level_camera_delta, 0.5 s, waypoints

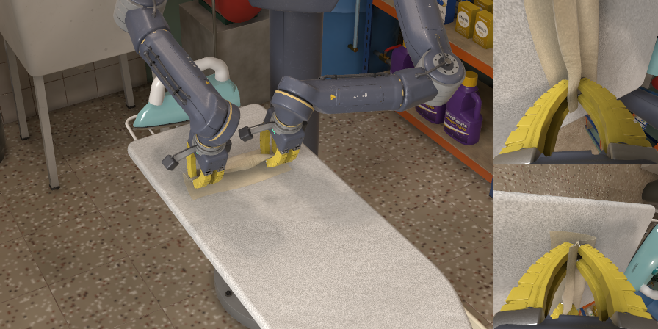R -127 1114 1474, -19 91 37, -41 -42 81, 2. L 37 1114 1548, -19 91 37, -41 -42 81, 2. Camera 2015, -1 59 81, 100 2 0

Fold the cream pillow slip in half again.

R500500500500500500520 L500500500499500500520
